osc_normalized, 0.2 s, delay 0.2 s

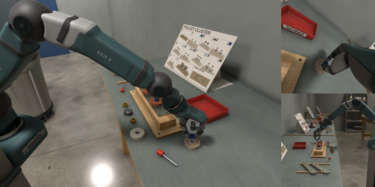R 167 -648 47, 0 0 -100, 14 -99 0, 5, tips 16 33 124, 15 62 124, 7 45 62. Base. Camera -323 -593 505, 84 20 -51, 19 -98 -7

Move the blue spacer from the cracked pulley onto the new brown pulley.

[0.032, 0.024, 0.151, -0.009, 0.002, 0.020, 1.00, 0.000, 0.000, 0.000, 0.000, 0.000, 0.000, 0.000, 0.000, 0.000, 0.000, 0.000, 0.000]
